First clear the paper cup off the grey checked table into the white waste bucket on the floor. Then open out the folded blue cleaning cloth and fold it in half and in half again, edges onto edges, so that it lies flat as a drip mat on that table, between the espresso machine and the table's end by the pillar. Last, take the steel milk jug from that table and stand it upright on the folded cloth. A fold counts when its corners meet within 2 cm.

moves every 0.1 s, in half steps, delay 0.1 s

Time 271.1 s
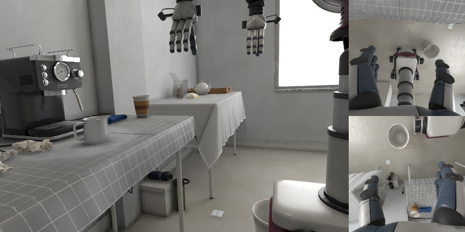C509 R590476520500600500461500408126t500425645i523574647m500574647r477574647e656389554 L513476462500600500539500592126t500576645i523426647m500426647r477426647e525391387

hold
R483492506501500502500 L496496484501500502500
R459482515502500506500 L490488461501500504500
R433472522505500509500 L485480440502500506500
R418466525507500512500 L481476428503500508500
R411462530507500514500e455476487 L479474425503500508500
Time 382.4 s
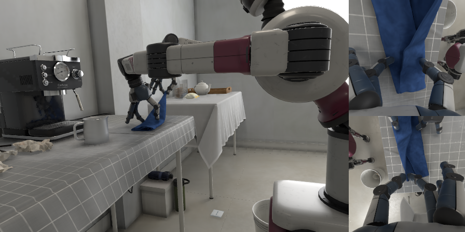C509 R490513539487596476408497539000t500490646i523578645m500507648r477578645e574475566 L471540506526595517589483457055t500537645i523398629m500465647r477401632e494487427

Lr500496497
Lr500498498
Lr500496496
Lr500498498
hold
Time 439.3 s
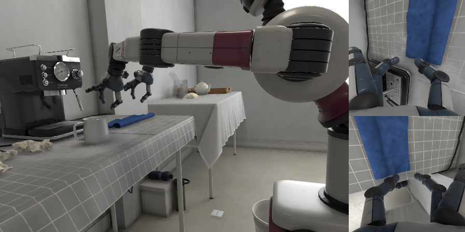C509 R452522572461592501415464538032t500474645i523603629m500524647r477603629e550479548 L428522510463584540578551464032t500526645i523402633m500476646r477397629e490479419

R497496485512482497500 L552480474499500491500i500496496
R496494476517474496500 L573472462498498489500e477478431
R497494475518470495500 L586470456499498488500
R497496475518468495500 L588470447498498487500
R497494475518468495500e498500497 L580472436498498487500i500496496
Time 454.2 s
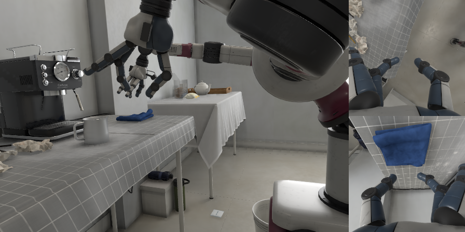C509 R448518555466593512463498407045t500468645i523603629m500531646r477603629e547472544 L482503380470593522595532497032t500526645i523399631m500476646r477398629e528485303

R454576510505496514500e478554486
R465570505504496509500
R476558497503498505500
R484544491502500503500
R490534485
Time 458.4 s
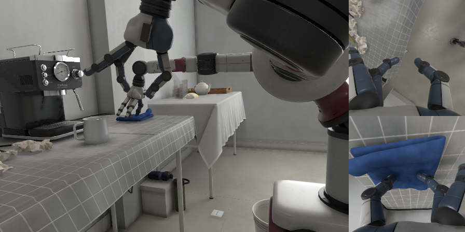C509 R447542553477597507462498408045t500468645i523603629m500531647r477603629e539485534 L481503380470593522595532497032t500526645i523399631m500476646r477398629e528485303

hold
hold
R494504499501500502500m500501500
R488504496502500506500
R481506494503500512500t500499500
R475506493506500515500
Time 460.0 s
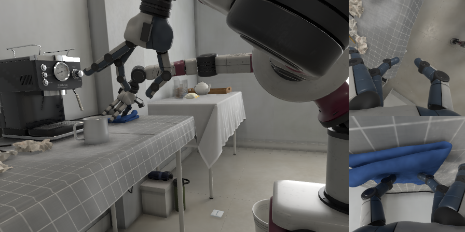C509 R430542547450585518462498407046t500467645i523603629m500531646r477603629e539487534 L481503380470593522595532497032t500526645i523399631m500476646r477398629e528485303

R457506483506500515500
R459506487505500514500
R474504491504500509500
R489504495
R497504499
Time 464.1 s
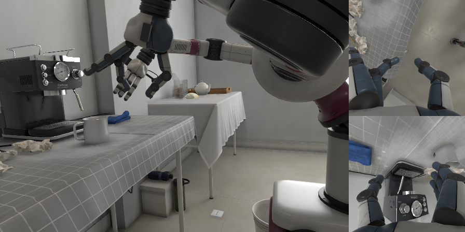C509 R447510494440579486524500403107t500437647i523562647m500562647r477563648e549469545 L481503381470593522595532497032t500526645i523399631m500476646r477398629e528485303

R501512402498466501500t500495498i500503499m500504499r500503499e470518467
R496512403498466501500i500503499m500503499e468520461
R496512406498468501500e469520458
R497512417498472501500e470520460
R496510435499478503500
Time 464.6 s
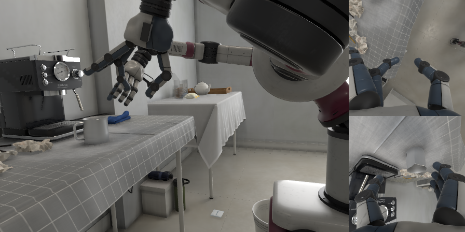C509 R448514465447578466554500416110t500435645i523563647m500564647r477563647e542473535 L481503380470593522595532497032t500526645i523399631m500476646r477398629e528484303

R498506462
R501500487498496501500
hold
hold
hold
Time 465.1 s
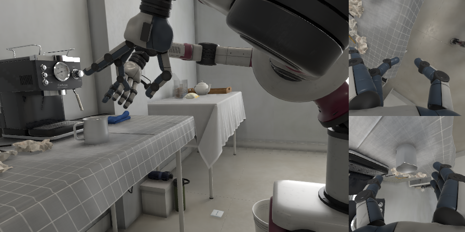C509 R447514458449577461561500420111t500435645i523563647m500564647r477563647e539475531 L481503380470593522595532497032t500526645i523399631m500476646r477398629e528485303

hold
R484524491
R469550480
R461566471
R459564472
R463558474e479540456
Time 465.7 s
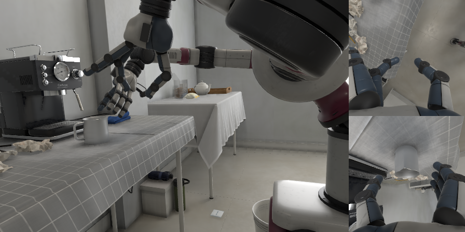C509 R442523455450577461561499421111t500435645i523564646m500564647r477563647e535479525 L481503381470593522595532497032t500526645i523399631m500476646r477398629e528485303

R468552478e483538458
R472544480e487532463
R478532481
R488520489
hold
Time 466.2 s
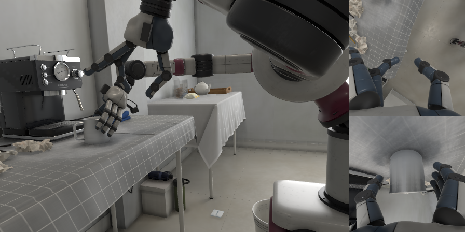C509 R435535449450577461561499421111t500435645i523564646m500564647r477563647e531488514 L482503380470593522595532497032t500526645i523399631m500476646r477398629e528485303

R500500500
hold
Rt500505500i500495500m500496500r500497500
Rt500506500m500495500r500496500
Ri500495500m500495500r500496500
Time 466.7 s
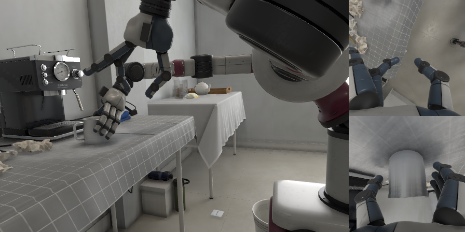C509 R433537449449577461561500420111t500435645i523563646m500564647r477563647e530489514 L481503380470593522595532497032t500526645i523399631m500476646r477398629e528485303

Ri500495500m500495500r500496500
Ri500494500m500495500r500496500
Rt500501500i500494500m500495500r500496500
Rt500502500i500494500m500495500r500496500
Rt500503500i500494500m500494500r500496500
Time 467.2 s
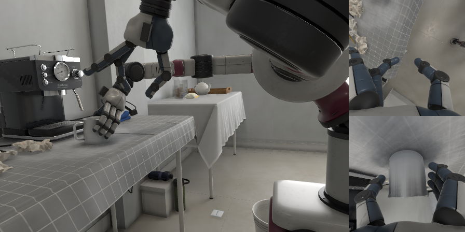C509 R434537449449577461561500420096t500441645i523553646m500555646r477556647e530489514 L481503380470593522595532497032t500526645i523399631m500476646r477398629e528485303

Rt500503500i500494500m500494500r500496500
Rt500504500i500494500m500495500r500495500
Rt500504500i500494500m500495500r500495500
Rt500504500i500494500m500494500r500495500
Rt500505500i500495500m500495500r500495500
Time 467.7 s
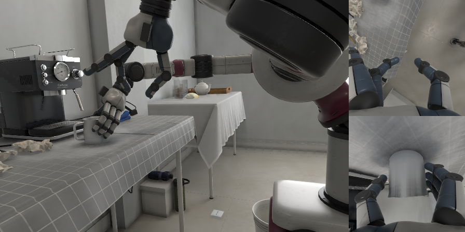C509 R434537449449577461561500420085t500445645i523546646m500548646r477551647e530489514 L481503380470593522595532497032t500526645i523399631m500476646r477398629e528485303

Rt500505500i500495500m500495500r500495500
Rt500505500i500495500m500495500r500495500
Rt500505500i500495500m500495500r500495500
Rt500500499i500500501m500499500r500495500
Ri500501500r500495500
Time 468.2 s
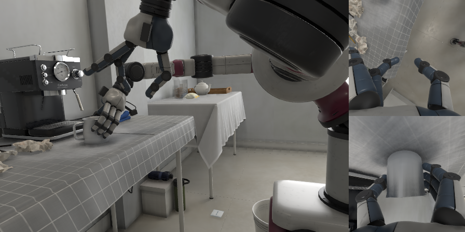C509 R434537449449577461561500420075t500449645i523540646m500542646r477543647e530489514 L481503380470593522595532497032t500526645i523399631m500476646r477398629e528485303

Rr500495500
Rr500495500
Rt500501500r500495500
Rr500495500
Rr500495500
Rt500513500i500495500m500495500r500496499
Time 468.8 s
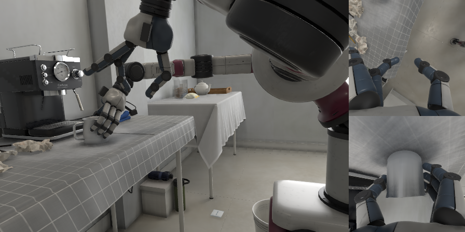C509 R434537449449577461561500420076t500449644i523541647m500542646r477536647e530489514 L481503380470593522595532497032t500526645i523399631m500476646r477398629e528485303

Rt500524498i500490499m500490499r500491498
Rt500532495i500486498m500485498r500487497
Rt500530496i500486498r500486497
Ri500485498m500484498r500484497
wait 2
R500478500
R500454500
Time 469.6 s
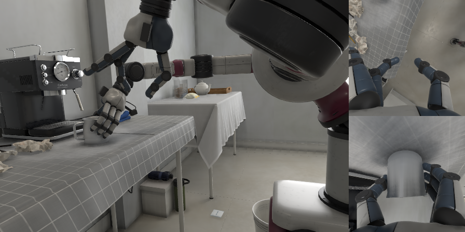C509 R434536449449577461561500420071t500452644i523540646m500541646r477536646e530489514 L481503380470593522595532497032t500526645i523399631m500476646r477398629e528485303

R501440504
R504442509500504500500
R512454531500510500500e510474529
R517466554500516500500
R524480573500522500500
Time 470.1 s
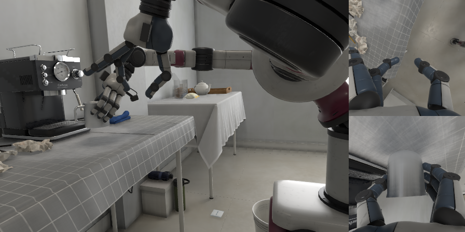C509 R435523453447577464556500417071t500452644i523540646m500541646r477536646e532481516 L481503380470593522595532497032t500526645i523399631m500476646r477398629e528485303

R528492583500526500500
R530498586500528500500e535482568
R528498587500528500500e536488563
R524498588500526500500e536488556
R519498589500526500500e534486549
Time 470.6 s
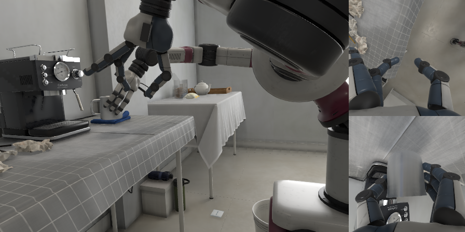C509 R441521473440576476537500407071t500452644i523540646m500541646r477536646e540475534 L481503381470593522595532497032t500526645i523399631m500476646r477398629e528485303

R515500589501526497500e531490542
R508500589501526497500e525496534
R499498588500524500500
R494500587500524500500
R488500588502522499500
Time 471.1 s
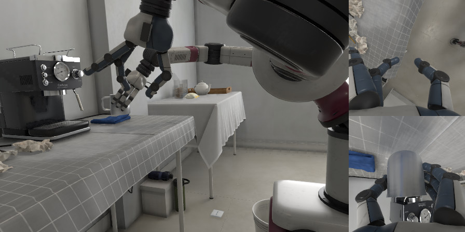C509 R444521497436577490515500401071t500452644i523540646m500541646r477536646e548473545 L481503380470593522595532497032t500526645i523399631m500476646r477398629e528485303

R484500586502522499500
R483498585500522500500e506506508
R480498584500522500500e503510505
R478500585500522500500e498508501
R474500583501522502500e495506496
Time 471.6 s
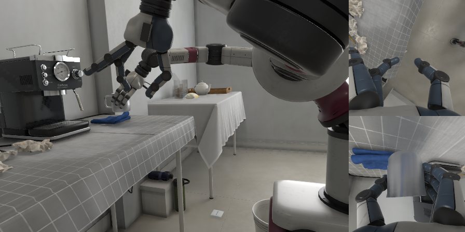C509 R439521522436577504493499400071t500452644i523540646m500541646r477536646e551474548 L481503381470593522595532497032t500526645i523399631m500476646r477398629e528484303

R466502574501520502500e484510484
R458502565501516502500e471512472
R448502555500514500500e461516454
R442506547500512500500e450522437
R446512535503510501500e450526430
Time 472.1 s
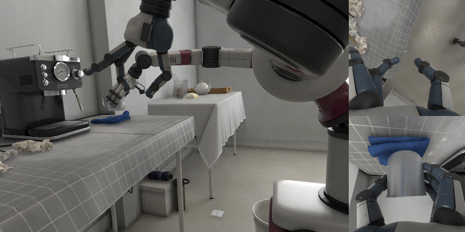C509 R429522541438577514477499403071t500452644i523540646m500541646r477536646e545477542 L481503381470593522595532497032t500526645i523399631m500476646r477398629e528485303

R457520525503508501500
R475530513
R491534504501502502500
R498522501
hold
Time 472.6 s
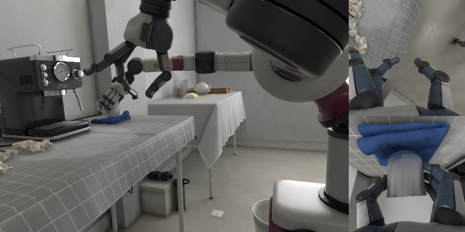C509 R421529546439577517473500404071t500452644i523540646m500541646r477536646e536484529 L481503381470593522595532497032t500526645i523399631m500476646r477398629e528485303

hold
hold
R500500500
R499504498
R499508498
R500510500
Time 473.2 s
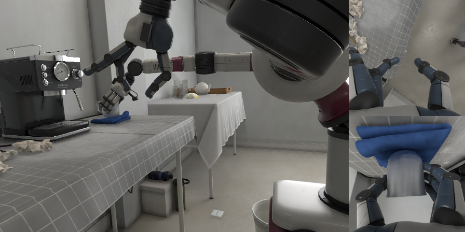C509 R421529546438577518473500404071t500452644i523540646m500541646r477536646e536484529 L481503380470593522595532497032t500526645i523399631m500476646r477398629e528485303

R500512500
R500510500
R502508499
R502508499
R500508500
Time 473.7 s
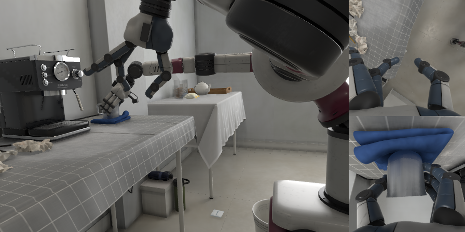C509 R421532545438577517473500404071t500452644i523540646m500541646r477536646e536486529 L481503381470593522595532497032t500526645i523399631m500476646r477398629e528485303

R500508500
R500506500
R501506502
R500508500
R500510500
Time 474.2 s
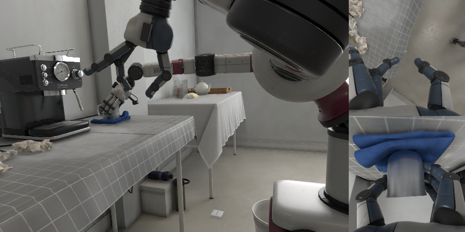C509 R421534545438577517473500404071t500452644i523540646m500541646r477536646e536487529 L481503380470593522595532497032t500526645i523399631m500476646r477398629e528485303

R500498500
hold
hold
R500500500
hold
hold
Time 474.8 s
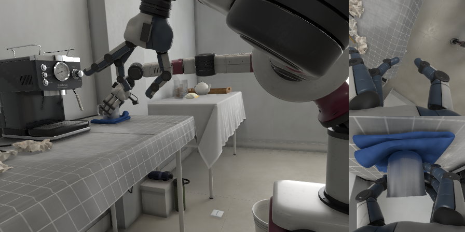C509 R421534545438577517473500404071t500452644i523540646m500541646r477536646e536486529 L481503380470593522595532497032t500526645i523399631m500476646r477398629e528485303

Rt500515499i500492499m500492499r500492499
Rt500501500i500500501m500500501r500499500
Rt500498500i500502500m500502500r500501500
Rt500498500i500503500m500503500r500503500
Rt500497500i500504500m500503500r500504500
Rt500493500i500509500m500508500r500512500
R500500500t500484500i500517500m500515500r500522500
Rt500488501m500514500r500519500
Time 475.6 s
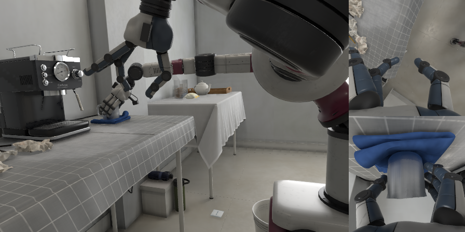C509 R421534545438577517473500404084t500446644i523547647m500548647r477544647e536486529 L481503380470593522595532497032t500526645i523399631m500476646r477398629e528485303

Rt500494500
hold
hold
hold
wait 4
R512478497
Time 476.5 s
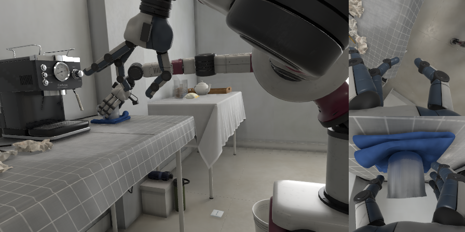C509 R421534545438577517473500404104t500438645i523560647m500560647r477560647e536486529 L481503380470593522595532497032t500526645i523399631m500476646r477398629e528485303

R524454493
R533440492
R535442491
R535444491
R538442491498500497500e529466531
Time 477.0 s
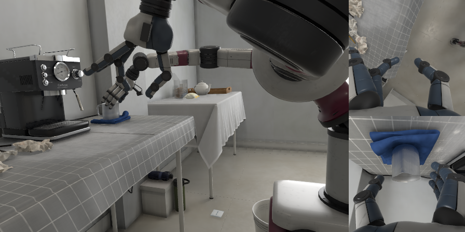C509 R428522543438576518473500404104t500438645i523560647m500560647r477560647e543478538 L481503380470593522595532497032t500526645i523399631m500476646r477398629e528485303

R547442487497502492500
R557444485497504488500
R570444481495504482500
R577446478491504477500
R570454481493506478500e525468512
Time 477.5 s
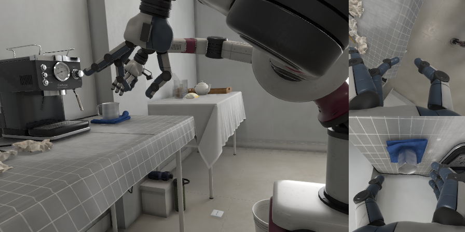C509 R443507539446582517470500405104t500438645i523560647m500560647r477560647e551466546 L481503380470593522595532497032t500526645i523399631m500476646r477398629e528485303

R555466484495504482500
R530482491497502488500
hold
hold
R500500500
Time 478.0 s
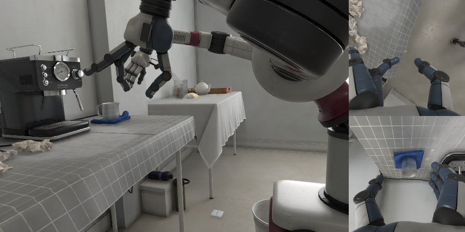C509 R453501537455588515468500405104t500438645i523560647m500560647r477560647e555461548 L481503380470593522595532497032t500526645i523399631m500476646r477398629e528485303

hold
hold
hold
hold
hold
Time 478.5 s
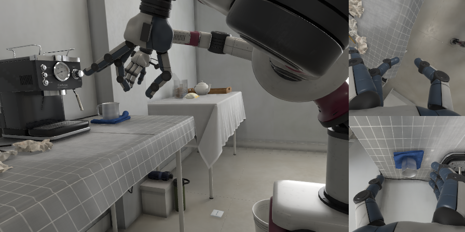C509 R453501537455588515468500405104t500438645i523560647m500560647r477560647e555461548 L481503381470593522595532497032t500526645i523399631m500476646r477398629e528485303

hold
hold
hold
hold
hold
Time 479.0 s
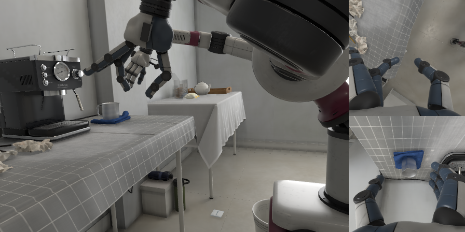C509 R453501537455588515468500405104t500438645i523560647m500560647r477560647e555461548 L481503380470593522595532497032t500526645i523399631m500476646r477398629e528485303

done
